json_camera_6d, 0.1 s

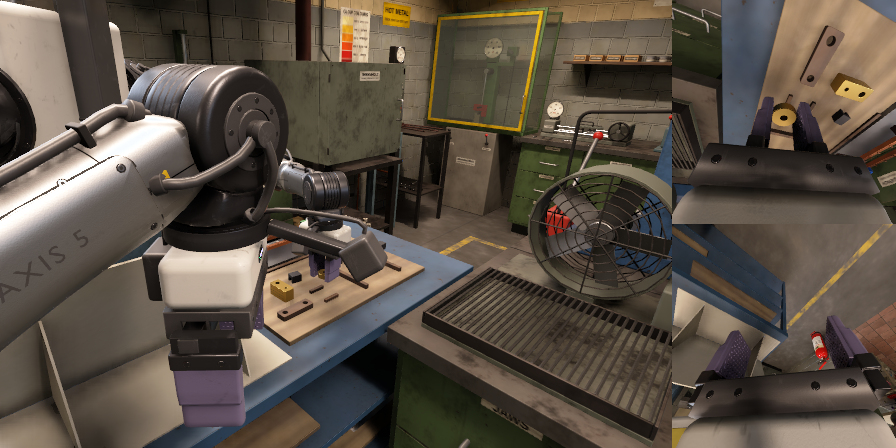R -82 101 314, -2 93 37, 5 37 -93, 94. L -23 98 843, -2 93 37, -81 -23 54, 27. Base. Camera 510, 3 -93 -37
{"right": {"position": [-0.082, 0.101, 0.314], "rotation": [0.999, 0.006, 0.053, 0.047, 0.367, -0.929], "gripper": 0.094}, "left": {"position": [-0.023, 0.098, 0.843], "rotation": [-0.590, 0.286, -0.755, -0.807, -0.234, 0.542], "gripper": 0.027}, "base": [0.000, 0.000, 0.000]}

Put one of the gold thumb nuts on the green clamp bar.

{"right": {"position": [-0.082, 0.101, 0.314], "rotation": [0.999, 0.006, 0.053, 0.047, 0.366, -0.929], "gripper": 0.094}, "left": {"position": [-0.026, 0.081, 0.864], "rotation": [-0.506, 0.309, -0.806, -0.862, -0.205, 0.463], "gripper": 0.000}, "base": [0.000, 0.000, 0.000]}
